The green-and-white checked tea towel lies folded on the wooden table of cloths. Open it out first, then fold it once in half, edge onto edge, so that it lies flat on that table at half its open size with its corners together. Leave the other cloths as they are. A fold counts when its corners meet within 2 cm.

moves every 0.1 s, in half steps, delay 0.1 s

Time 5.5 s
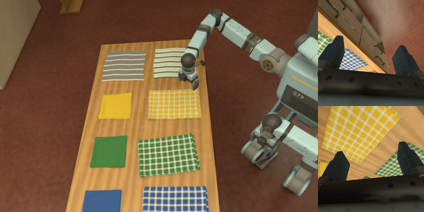C554 R513809507500600500569500428094e558767597 L591798399500600500569500428094e670765339

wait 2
R500502500498502499500
R497506501496506498500
R496512500495510497500
R496516498493512496500
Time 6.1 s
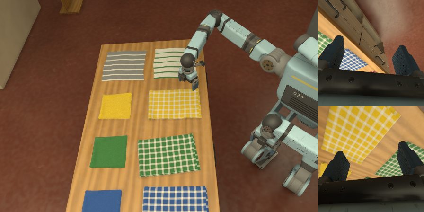C554 R513810507501600498567498426094e558768597 L591798399500600500569500428094e670765339

R496520498492514494500e496540507
R496522494488518492500e495550506
R495528488487520491500e494552504
R495532482487522489500e490552497
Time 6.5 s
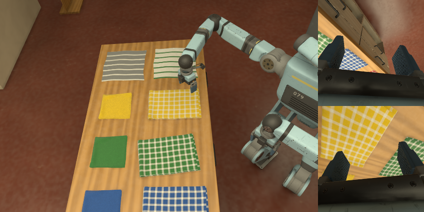C554 R512815506505599490557489418094e557777599 L591798399500600500569500428094e670765339

R495536475487522489500e486558493
R495540466487522487500e486570488
R497544456487522485500e478572478
R497550447490522484500e474570467
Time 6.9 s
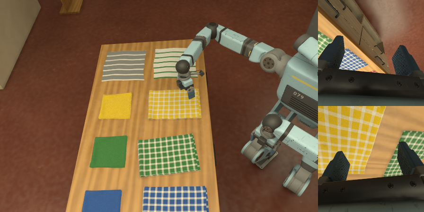C554 R511823500512597478540475412094e554790597 L591798399500600500569500428094e670765339

R498552436492520485500e471566459
R501556427495516484500e468566448
R503560414497514483500e463564435
R507560405501512485500e461558422
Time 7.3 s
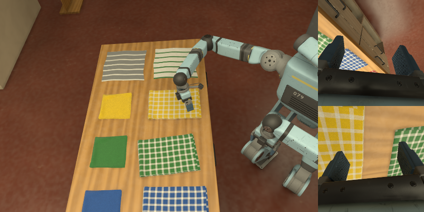C554 R510835485521593471524467409094e548806588 L591798399500600500569500428094e670765339

R511556398505510489500e460546415
R518550393508508493500e460536406
R522542388509506496500e460524400
R525534387512504499500e462510396
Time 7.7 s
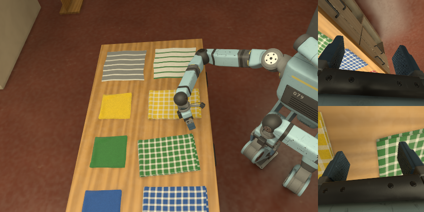C554 R514847461527593474514470406094e539817568 L591798399500600500569500428094e670765339

R528526391513502502500e467502396
R529518396513500506500e470490398
R528512402513502509500e475478403
R527506411514502512500e480472405
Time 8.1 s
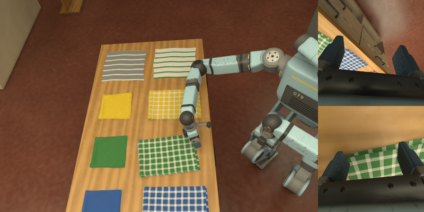C554 R520853437524596484514480403094e531817545 L591799399500600500569500428094e670765339

R525500419513500515500e486470412
R521496430510502516500e490468421
R517494439510502516500e494466428
R512494448510502516500e496464436
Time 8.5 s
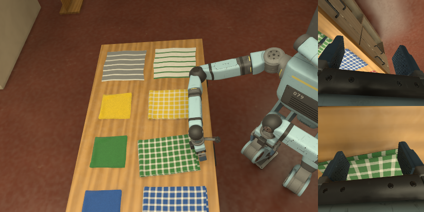C554 R525853420514599493513491401094e527811525 L591798399500600500569500428094e670765339

R511492456508502515500e498464445
R508492466505502512500e500470460
R504494473504500511500e501476467
R503494481503500508500e501480476
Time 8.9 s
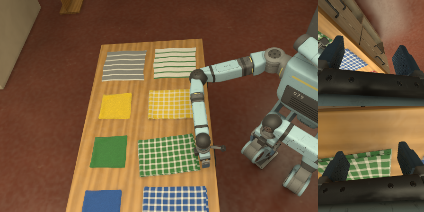C554 R527851411503600499513499401094e527803512 L591798399500600500569500428094e670765339

R501496489
hold
R500500500499500502500
hold
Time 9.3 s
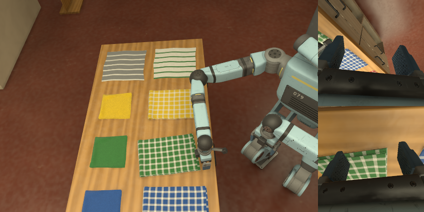C554 R527851409500600500513500401094e527801509 L591798399500600500569500428094e670766339

R502500501500500500500
R500500500501500498460
R491514500501502498460
R482532500500504500460
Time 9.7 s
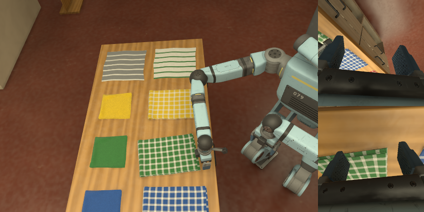C554 R527851409500600500513500401093e527801509 L591798399500600500569500428094e670766339

R487538500500504500460
R494532499500502500478
R498526499
R499522502
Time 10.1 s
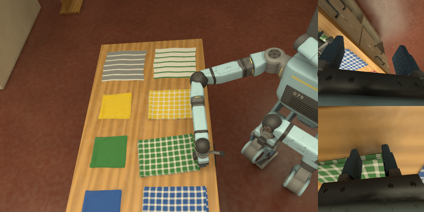C554 R524858409501600500510500401040e527804509 L591798399500600500569500428094e670766339

R499514502
hold
hold
hold
R500502500
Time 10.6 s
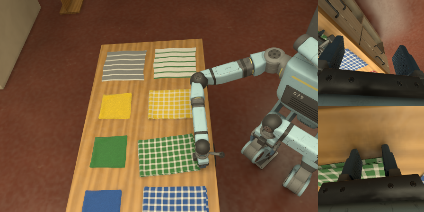C554 R524861409500600500510500401040e528806509 L591798399500600500569500428094e670766339

R500506500
R500508500
R500506500
R500506500
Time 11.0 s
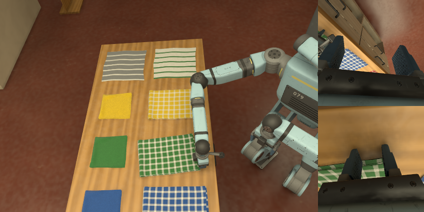C554 R524862409500600500510500401040e528806509 L591798399500600500569500428094e670766339

R500508500
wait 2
R500506500501500498490
R500506500501500498490
R500508500500500500490
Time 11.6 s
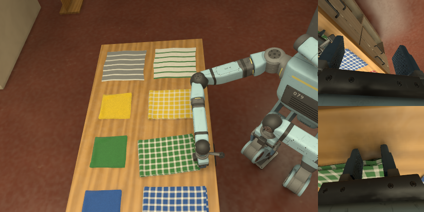C554 R524862409500600500510500401030e528806508 L592798399500600500569500428094e670766339

R500508500500500500490
R502506501501500498490
R500506500501500498490
R500508500500500500491
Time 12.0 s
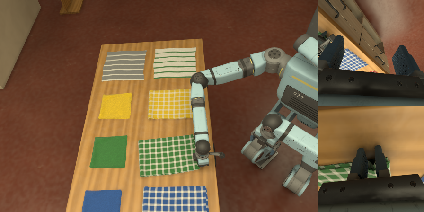C554 R524862409500600500510500401011e528806508 L592798399500600500569500428094e670766339

R499506502500500500494
hold
hold
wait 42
R515500496501500498497 L498502495500500500494
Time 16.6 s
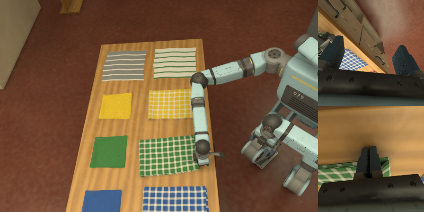C554 R524862409500600500510500401003e528806509 L592798399500600500569500428094e670766339

R531496491 L496504489
R543494486 L495510482500502500494
R547494486500498500504 L495514478500504500494
R547494486 L493520470500506500500
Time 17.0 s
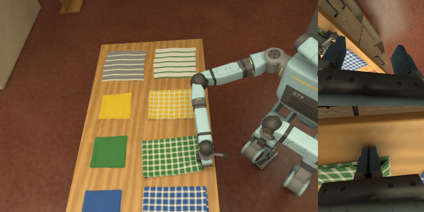C554 R530861407500600500510500401002e528806507 L591799397500600500569500427088e671766338

R544496488501500498500 L491526464500510500494
R528492494e501490489 L486534462500512500500
R509484500e498486499 L479538461500512500494
R496472507 L474542462500514500500
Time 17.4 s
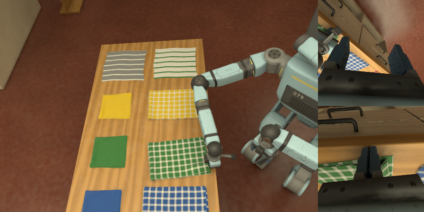C554 R539860405501600501511501401002e529806504 L589805389500600500564500423076e672771336

R491464513 L468544466500516500494
R486458520500502500500 L459550475500516500500
R485454526500504500500 L453556486499518502494e472524515
R481452533500508500500 L449560495499518502500
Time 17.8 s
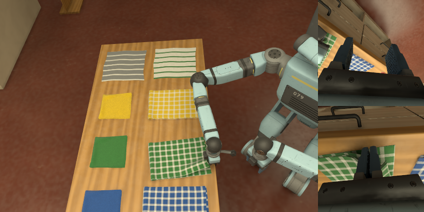C554 R537852408501600500510500401002e528803507 L581815382500600501554500416064e670777336

R479450541500514500500 L445560502500518500494
R477450547500520500500 L441560506500520500500
R473452549502524501500e495476547 L438562512499522502494
R467458553503524499500e496472549 L437562518499522502500
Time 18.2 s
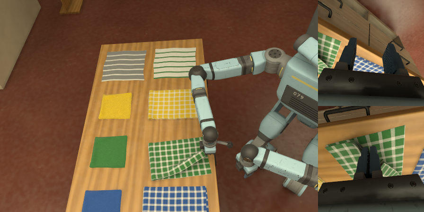C554 R533841416501600500500500400002e526798516 L569829382501600501541500409052e661784342

R463464556501522498500 L437560522499522502495
R459468556500520500500 L438558530500520500500
R456472552500518500500 L441552538499520502500e448522559
R456478547500516500500 L447546543499518502500
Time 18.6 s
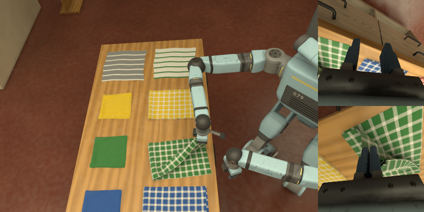C554 R525832428501600500483500402002e525794528 L555842386501600501526500403041e650792353

R461484543502514501500 L454536542499516502500
R466490537502512501500 L462530537499514502500
R473494527500510500500 L470522530500510500500
R484498514 L484512519500506500500
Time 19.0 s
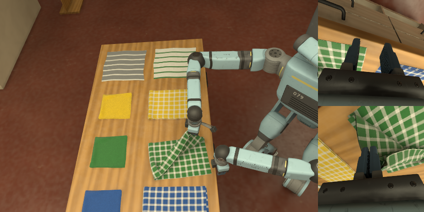C554 R516829438501600500472501404002e526792537 L545851395500600500513500401041e640797366

R496498504
hold
hold
hold
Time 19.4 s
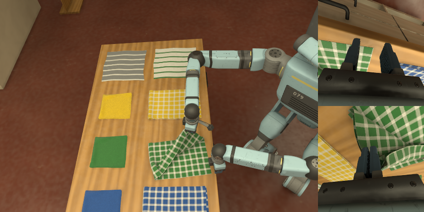C554 R514828440501600500470501405002e526792539 L543853397500600500510500401041e639798369

hold
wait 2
L481510506
L464522513
L471530513
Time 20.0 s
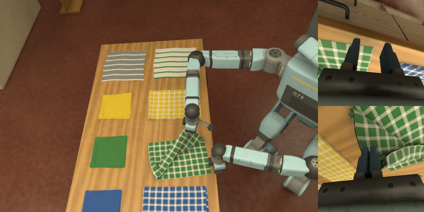C554 R514828440501600500470501405002e526792539 L541853398500600500510500401041e637798371

L486532506499498502500
L496530500
L500522500
L499512502
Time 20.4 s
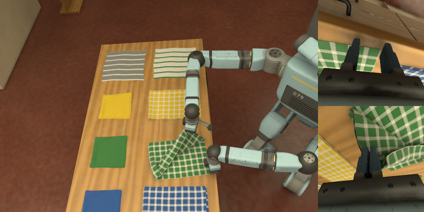C554 R514828440501600500470501405002e526792539 L537860399500600500511500401041e635802378

hold
hold
R500500500
hold
L500502500
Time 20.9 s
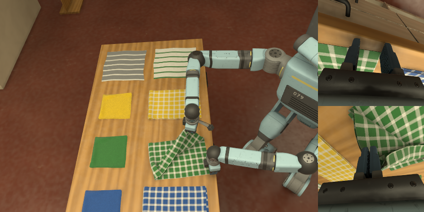C554 R514828440501600500470501405002e526792539 L537862400500600500511500401041e634803378

L500504500
L500506500
L500506500
hold
L500506500
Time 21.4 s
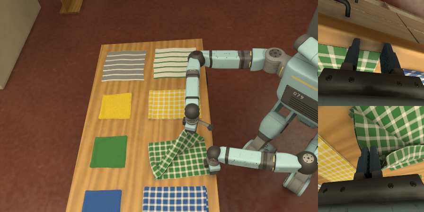C554 R514828440501600500470501405002e526792539 L537862400499600500511500401041e635804378

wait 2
L500506500500500500494
hold
L500506500499500497494
hold
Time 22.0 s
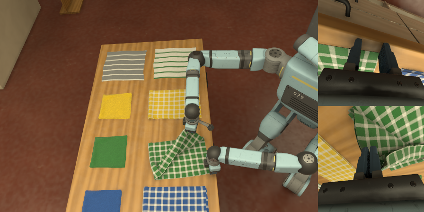C554 R514828440501600500470501405002e526793539 L537862400499600500511500401030e635804378

L500506500500500500494
L501506498
L501506498501500498494
hold
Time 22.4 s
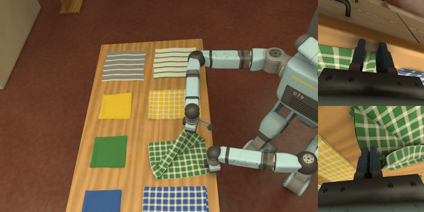C554 R514828440501600500470501405002e526793539 L537862400499600500511500401018e635804378

L500506500498500499494
hold
L501506498501500498496
hold
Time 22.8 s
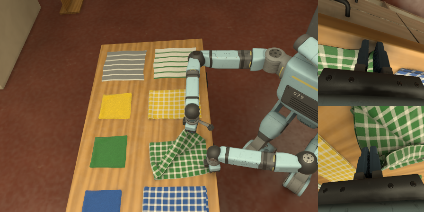C554 R514828440501600500470501405002e526793539 L537862400499600500511500401007e634804378

L500506500500500500497
hold
L501506498501500498497
hold
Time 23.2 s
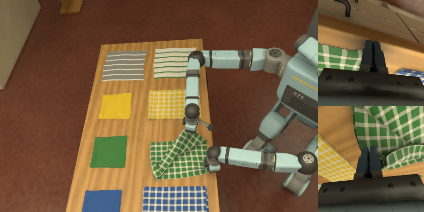C554 R514828440501600500470501405002e526793539 L537862400499600500511500401002e635804378

hold
L500506500498500499504
hold
hold
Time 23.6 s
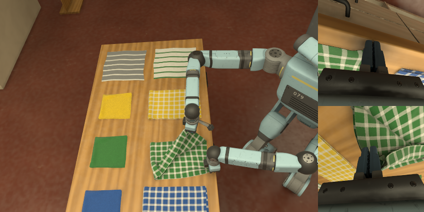C554 R514828440501600500470501405002e526793539 L537862400499600500510500401002e634804378

hold
hold
R493494496500508500500 L501492498502496501500
R487488494500518500500 L501476498501494503500
R486482493500522500500 L500464496500492504500
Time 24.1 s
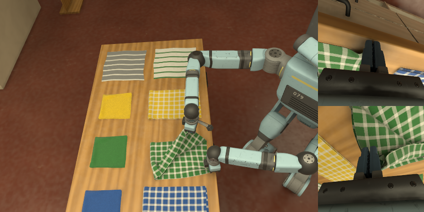C554 R513827440501600500466501406002e526792538 L537861399499600500512500401002e635804377

R483478494501524503500 L502458496500490504500
R479476492501526503500 L502452496502488505500
R477474488500528500500 L501450498502488505500e510468480
R475472488500528500500 L500446496502488505500
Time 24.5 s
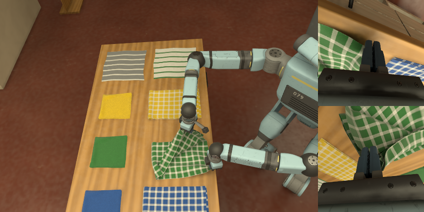C554 R509822438500600500448501414002e526791536 L538851399495600500520501402002e636799373

R471466486499530502500 L500438496501486507500
R466458483499532502500e499476475 L502428496502482510500
R460450478499532502500e500470469 L503418495503478513500
R452442471496532507500 L504408493504474515500
